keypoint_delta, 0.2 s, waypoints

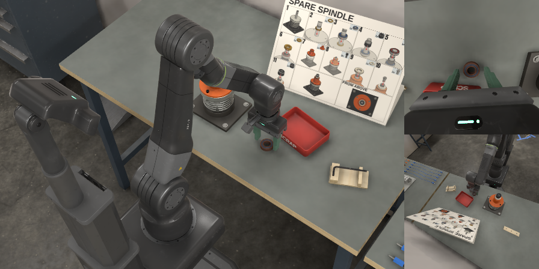R 86 1322 1010, 0 100 0, -77 0 64, 58. Base. Camera 1349, -7 78 62, 100 9 0

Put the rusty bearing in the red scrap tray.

R500507500500501499500501499 B500500500
